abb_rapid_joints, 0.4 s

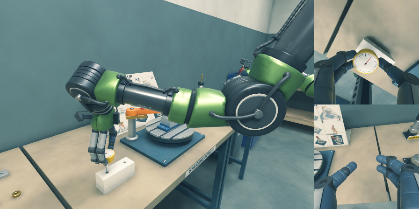R joints 27 -7 117 62 -90 47, 547 -275 241, 81 11 -57, 13 -99 0, 39, tips 0 -29 146, 12 27 146, -12 28 147. L joints 38 19 81 38 -98 95, 512 486 115, -3 4 -100, 61 -79 -5, 40, tips 0 29 144, 12 -28 147, -12 -29 146. Torso joints 801. Base. Camera 72 688 427, 70 -64 -31, -66 -75 3
T_ROB_R: MoveAbsJ [27.0,-6.7,116.8,62.5,-90.4,46.6], vmax, fine, tool0;
T_ROB_R: g_MoveTo 39.2;
T_ROB_R: Set_thumb [0.0,-28.8,145.7];
T_ROB_R: Set_index [11.5,27.4,146.1];
T_ROB_R: Set_middle [-11.5,27.6,146.8];
T_ROB_L: MoveAbsJ [38.5,19.0,80.9,37.8,-98.3,95.3], vmax, fine, tool0;
T_ROB_L: g_MoveTo 40.0;
T_ROB_L: Set_thumb [0.0,28.7,144.5];
T_ROB_L: Set_index [11.5,-28.0,146.5];
T_ROB_L: Set_middle [-11.5,-28.9,146.1];
Set_torso [801.3];
Set_base [0.0,0.0,0.0];

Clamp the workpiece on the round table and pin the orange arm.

T_ROB_R: MoveAbsJ [27.1,-6.6,116.8,62.5,-90.4,46.6], vmax, fine, tool0;
T_ROB_R: g_MoveTo 39.6;
T_ROB_R: Set_thumb [0.0,-28.8,145.8];
T_ROB_R: Set_index [11.5,27.7,145.6];
T_ROB_R: Set_middle [-11.5,27.9,146.8];
T_ROB_L: MoveAbsJ [32.2,18.3,94.3,38.6,-104.6,108.2], vmax, fine, tool0;
T_ROB_L: g_MoveTo 25.1;
T_ROB_L: Set_thumb [0.0,6.3,136.7];
T_ROB_L: Set_index [11.5,-9.4,140.9];
T_ROB_L: Set_middle [-11.5,-10.5,141.2];
Set_base [-0.1,0.0,0.0];
